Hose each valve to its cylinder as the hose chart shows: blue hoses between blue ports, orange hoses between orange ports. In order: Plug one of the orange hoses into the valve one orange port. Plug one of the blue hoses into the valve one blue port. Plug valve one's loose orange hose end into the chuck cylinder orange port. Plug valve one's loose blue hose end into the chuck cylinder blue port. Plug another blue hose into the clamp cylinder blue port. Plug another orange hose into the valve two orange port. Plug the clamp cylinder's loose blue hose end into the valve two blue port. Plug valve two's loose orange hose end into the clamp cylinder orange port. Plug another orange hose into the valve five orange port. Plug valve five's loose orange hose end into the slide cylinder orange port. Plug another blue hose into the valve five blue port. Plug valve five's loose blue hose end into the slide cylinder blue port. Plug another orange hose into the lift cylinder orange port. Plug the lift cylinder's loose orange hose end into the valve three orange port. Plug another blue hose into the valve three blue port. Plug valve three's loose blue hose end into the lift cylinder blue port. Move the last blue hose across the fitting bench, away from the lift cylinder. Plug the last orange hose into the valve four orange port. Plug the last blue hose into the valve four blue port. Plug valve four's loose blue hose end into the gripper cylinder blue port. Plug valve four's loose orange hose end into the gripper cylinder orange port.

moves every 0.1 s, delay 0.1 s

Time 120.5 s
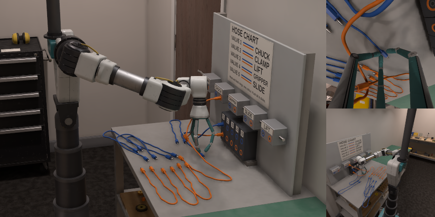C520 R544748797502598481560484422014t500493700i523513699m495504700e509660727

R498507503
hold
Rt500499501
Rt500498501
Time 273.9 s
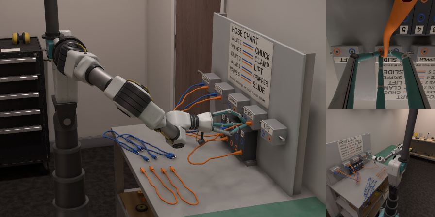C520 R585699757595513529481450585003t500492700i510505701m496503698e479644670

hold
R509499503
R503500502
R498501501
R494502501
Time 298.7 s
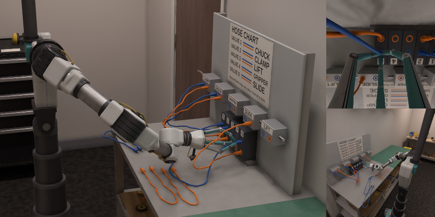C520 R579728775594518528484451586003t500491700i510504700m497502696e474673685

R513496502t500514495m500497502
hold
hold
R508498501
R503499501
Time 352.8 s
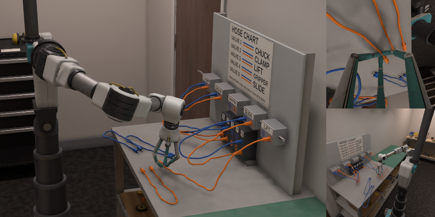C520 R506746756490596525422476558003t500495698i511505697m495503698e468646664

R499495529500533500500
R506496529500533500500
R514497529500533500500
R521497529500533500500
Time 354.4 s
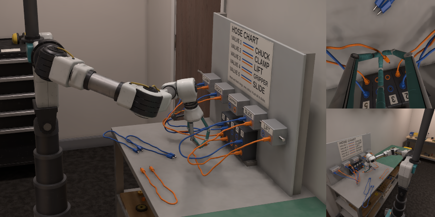C520 R547739792522596515544477587003t500495698i512505697m495503698e488656700

R535502513500518499500
R525503510500515499500
R516503506500510499500
R508501504500506499500
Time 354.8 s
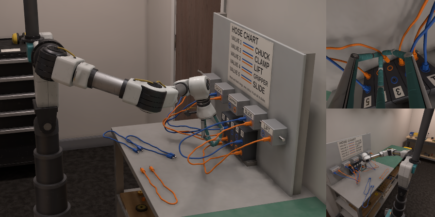C520 R561740796525596509562477575003t500495698i512505697m495503698e491656713

hold
R500499501
hold
hold
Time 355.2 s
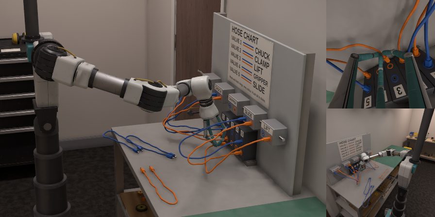C520 R563740797526596508566476572003t500495698i512505697m495503698e491657716

R501498501500502498500
R504498501500504497500
R505498501500505496500
R505498502501505497500
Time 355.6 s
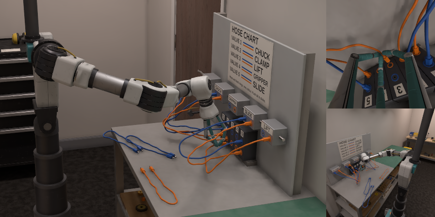C520 R564740797528596507567475570003t500495698i512505697m495503698e491657716

R503498502
R501498501500502499500
R500498501
R499498501
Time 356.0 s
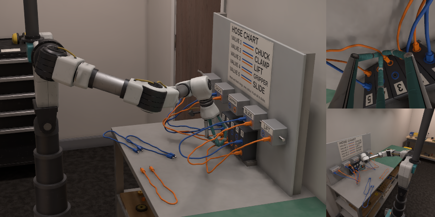C520 R566740797530595507569473567003t500495698i512505697m495503698e491658717

hold
hold
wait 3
R500499501
R501500501
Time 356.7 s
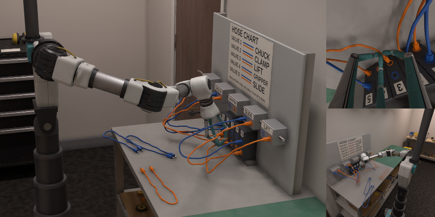C520 R566740797531595507569473567003t500495698i512505697m495503698e491658717

R502501502
R502501501
R502501501
R502501501
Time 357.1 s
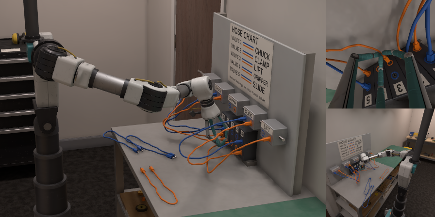C520 R567741797531595506569473567003t500495698i512505697m495503698e491658718

R502499502
R503497503
R504495504
R505495504
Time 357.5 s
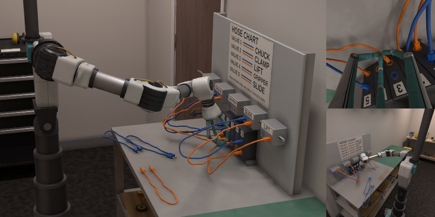C520 R568741798530595506569473567003t500494699i512504697m495503698e492658719

R506495504
R506496504i484495494
hold
R504497503
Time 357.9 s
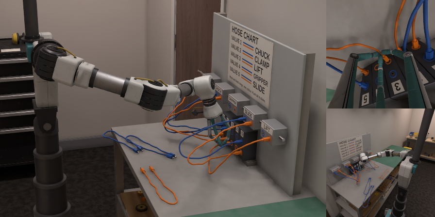C520 R570740799530595506569474567003t500493699i512501697m495502698e492658721

hold
hold
Ri483496494
R501498501500499498500t500494500i499506503m493505502
R500499501501497494500t500488500i503509503m488508502
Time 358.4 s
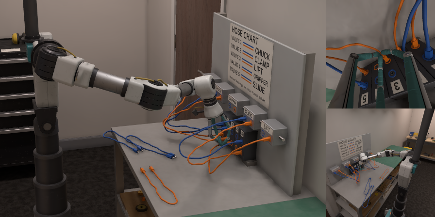C520 R570740799530595506569474567004t500492699i512501697m495502698e492658722

R497500500501494488500t500488500i503512503m486509502
R492503499500489481500t500491501i503509502m492506501e493509468
R488504500500486475500t500497500i502505501m500501500
R487505500499484471500t500503500i502501500m503498499
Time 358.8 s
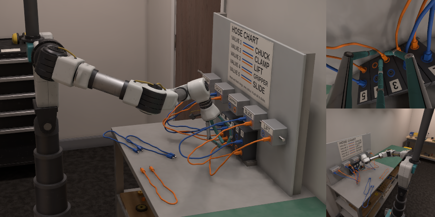C520 R570740799544589510558464573029t500479700i514513701m482511700e491659716

R487506501498483469500i501499500
R490506500497484467500t500503500i500496499m502499500
R492506500496485467500i499496499
R493506500495486467500t500501500e481530485
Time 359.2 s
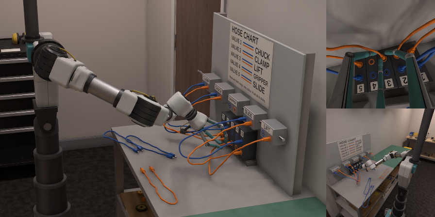C520 R569741799570569518528450582023t500482699i516511700m485509699e486667705

R494506500495488467500e482528490
R495505500495490471500
R496505500496493477500
R497502500498496486500
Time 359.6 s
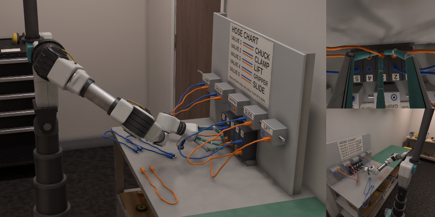C520 R568741799587542525498451587021t500483699i515509700m486509700e480676701

R498501500499498493500
hold
hold
hold
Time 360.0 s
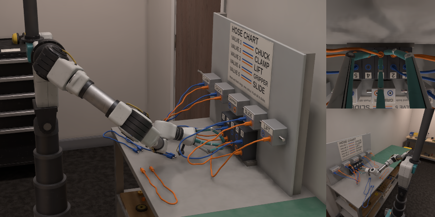C520 R568741799590534527492453588021t500483699i515509700m486509700e478680702

R499498501
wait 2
Rt500508500i492495500m508495500
hold
Rt500508500i492495500m507496500
Rm503498500
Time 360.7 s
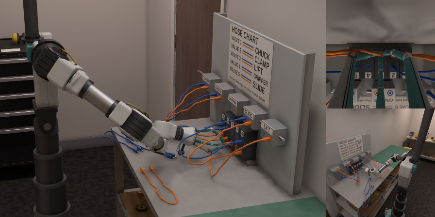C520 R568741799590534527492453588008t500489700i509505700m492505700e478680702

Rm504497499
Rm506495498
Rm508494497
Rm509493496
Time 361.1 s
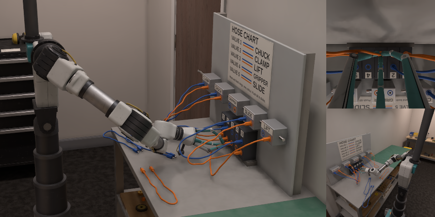C520 R568741799590534527491453588005t500490700i507504700m493505700e478680701

Rm510492495
hold
Rm511492494
hold
Rm511492494
R500499501
R503499502m512492494
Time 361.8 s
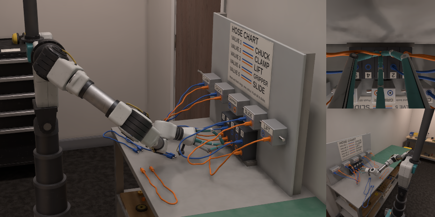C520 R568741799590534527491453588004t500490700i508503700m494503700e478680702

R506498503
R510496504
R512495503t500504499m509494497
R514495502t500508498i493500498m505497500
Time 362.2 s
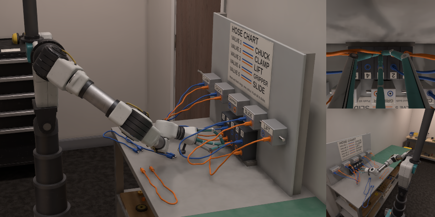C520 R570741800590534527491453588001t500489701i509504701m500500696e478679702

R514495501t500512496i490498496m499501503
R516494500t500515496i486499496m495504504
R518493501t500515495i485498496m490506505
Rt500516494m486508505
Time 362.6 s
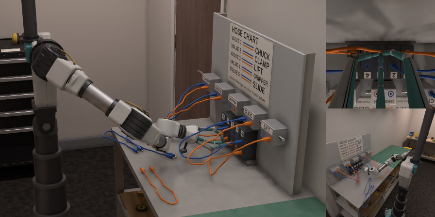C520 R571740800589535528491453588001t500492700i510505700m501501697e479679703

hold
Rt500501499m489502505
Rm486500505
Rt500502499m484500505
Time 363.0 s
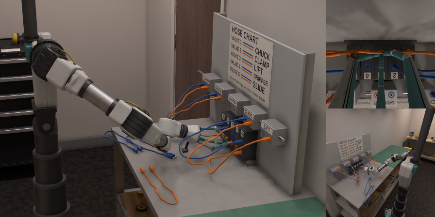C520 R572739801589535528491453588001t500492700i509506699m500501696e479678703

Rt500505498m481501505
R507499499t500508498
R502501499t500511497i491498498m481502505
R498504499e499502500
R494505499
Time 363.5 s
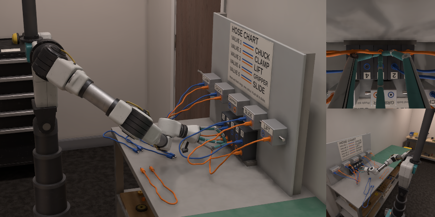C520 R572740801589535528491453588001t500492700i509506699m498501696e479679703

R494504500t500502499m498502503
R494503501m504502502
Ri493495498m508501500
Ri493496498m503500500
